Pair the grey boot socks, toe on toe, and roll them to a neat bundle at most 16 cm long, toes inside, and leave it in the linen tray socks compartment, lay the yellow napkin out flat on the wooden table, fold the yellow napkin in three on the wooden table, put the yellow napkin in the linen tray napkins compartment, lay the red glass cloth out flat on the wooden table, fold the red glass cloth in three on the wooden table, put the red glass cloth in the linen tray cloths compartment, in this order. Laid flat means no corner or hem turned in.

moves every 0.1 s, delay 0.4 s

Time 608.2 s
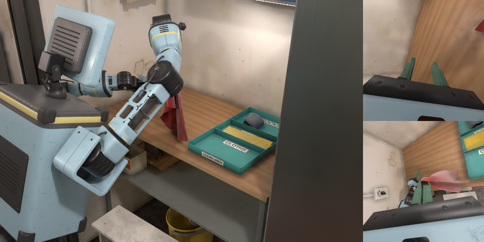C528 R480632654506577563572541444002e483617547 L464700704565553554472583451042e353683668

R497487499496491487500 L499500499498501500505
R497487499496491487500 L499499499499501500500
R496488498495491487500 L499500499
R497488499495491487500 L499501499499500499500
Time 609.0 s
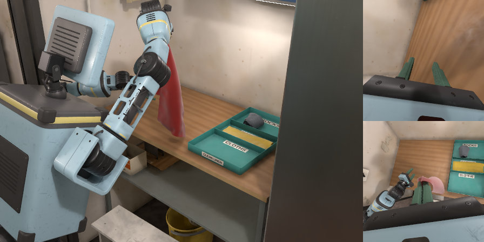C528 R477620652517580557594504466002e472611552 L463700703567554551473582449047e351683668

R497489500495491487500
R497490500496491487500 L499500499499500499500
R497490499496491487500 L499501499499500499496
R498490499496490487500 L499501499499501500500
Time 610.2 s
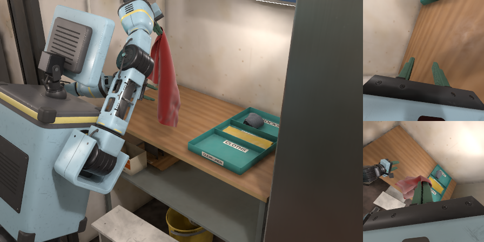C528 R473607652540574554584447511002e458606556 L462700701570554548475580446046e348685668

R499496500495490488500 L500500499499500499500
R499496500495491488500
R499496500496491488500 L500500500499501500500
R499497500496491488500
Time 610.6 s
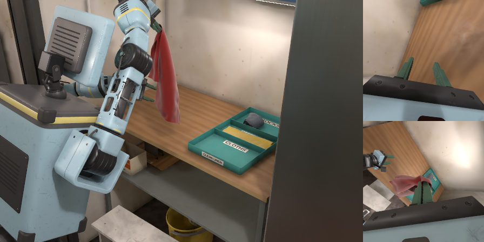C528 R472604651546569556570433525002e457605555 L462701701571554546475580445051e347685668

R500499500497493490500 L500500500499500499500
R500500500497495492500
R500500500498496494500 L500501500
hold
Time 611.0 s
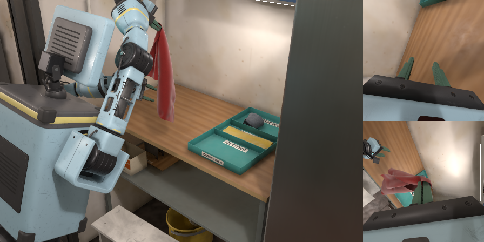C528 R472603651550565558554425538002e457603553 L462701700571554545476579444048e347685668

hold
hold
hold
hold
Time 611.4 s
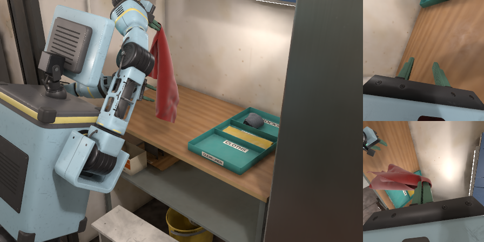C528 R472602651553560560540420545002e459602551 L462701700572553545476579443048e347685668

L500500499
hold
hold
R499500500
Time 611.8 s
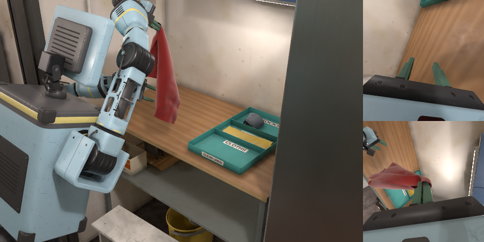C528 R472602651553560560540420545002e459602551 L462701700572553545476579443048e347685668

hold
hold
hold
hold
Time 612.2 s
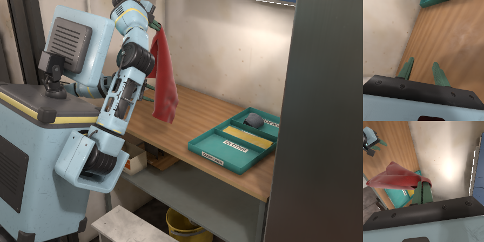C528 R472602651553560560540420545002e459602551 L462701700572553545476579443048e347685668

hold
hold
hold
hold
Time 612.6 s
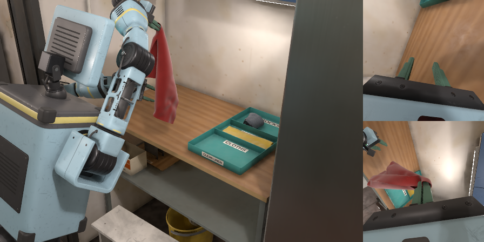C528 R472602651553560560540420545002e459602551 L462701700572553545476579443048e347685668

hold
hold
hold
hold
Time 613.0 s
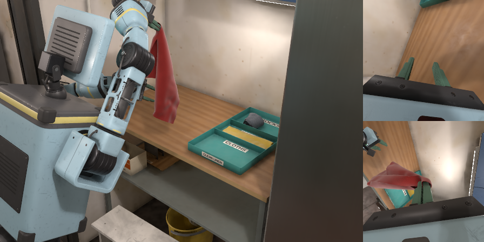C528 R472602651553560560540420545002e459602551 L462701700572553545476579443048e347685668

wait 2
B500496500
B500490500
R502500498 B500482501
R503500497500499500500 B499476501
B499471501
B499468501
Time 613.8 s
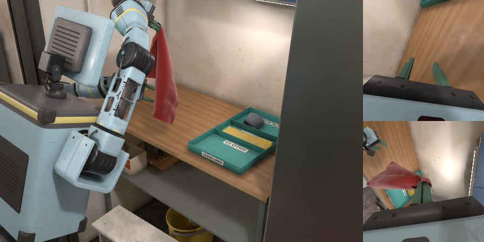C528 R472602651553560560540420545002e459602550 L462701700572553545476579443048e347685668

B499468502
L500500500 B499470502
B500474501
B500479501
